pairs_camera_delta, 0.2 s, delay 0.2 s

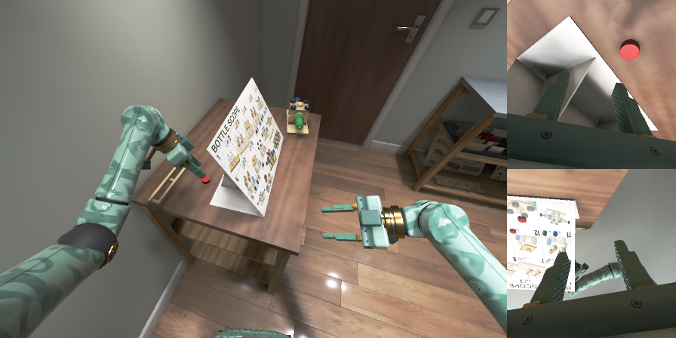R 186 135 485, -87 14 48, -10 89 -45, 54. L -175 0 616, 45 55 70, -43 -56 71, 52. Base. Head 3 48. Camera 1333, 0 -67 -74

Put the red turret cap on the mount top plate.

R: position x=+0 y=+0 z=+0 | L: position x=+1 y=-2 z=+51 rotation rx=+5.4 ry=+7.5 rz=+26.5 | base forward=+0 left=+0 turn_left=+0.0
